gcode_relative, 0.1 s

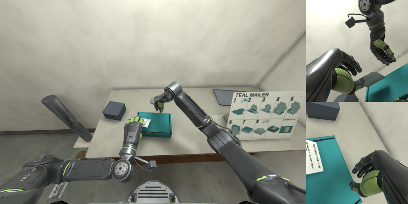R 529 -39 934, -12 -8 -99, 84 52 -15, 17, tips 15 31 125, 21 65 126, 4 62 126, -13 63 121, -27 65 109. L 398 65 976, 79 -10 -61, -60 8 -80, 16, tips 16 -31 125, 21 -62 126, 4 -62 125, -13 -62 121, -27 -65 109. Base. Head 0 46. Camera 104 1 1448, 69 0 -72, 0 -100 0

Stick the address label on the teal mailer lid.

T1 G91 G1 X-2.6 Y-6.1 Z4.9 A0.0 B-0.1 C-0.5 S16.0
T2 G91 G1 X6.3 Y-8.6 Z-0.7 A0.0 B-0.2 C0.7 S15.4
